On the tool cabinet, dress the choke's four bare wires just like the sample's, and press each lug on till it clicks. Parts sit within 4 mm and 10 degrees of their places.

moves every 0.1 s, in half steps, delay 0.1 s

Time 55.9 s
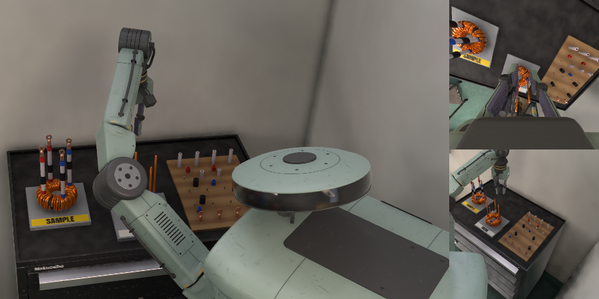C535 R466768648500600501579499562022e467749567

R585558535500492500500e503514522
R589558532500494500500e504516525
R587554529500494500500e509514528
R589552530501494498500e514514534
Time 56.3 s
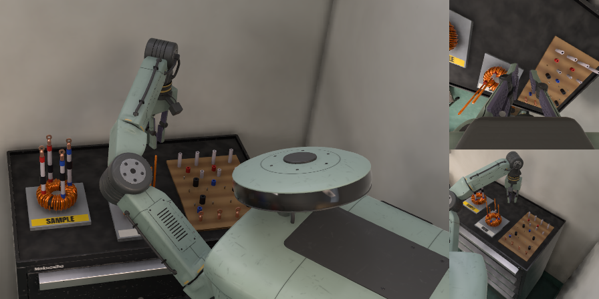C535 R482779657499600501575500566022e469752574

R589552530501494498500e518514535
R586550527501494498500
R578544524501494498500
R566538522
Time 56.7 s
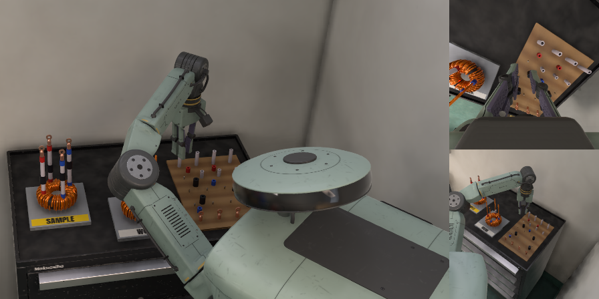C535 R499789663499600500572500569022e473755581

R551530517500496500500
R534522511
R518514508
R509508505
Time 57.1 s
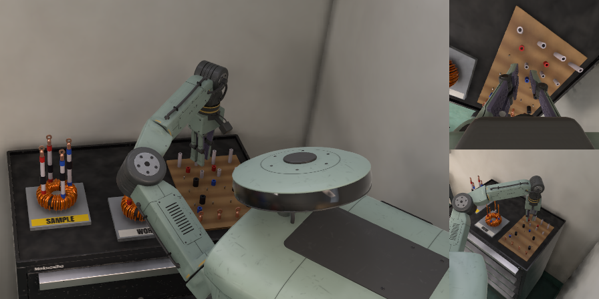C535 R513797667499600500570500571022e476757588

hold
hold
hold
R499516502e496502499
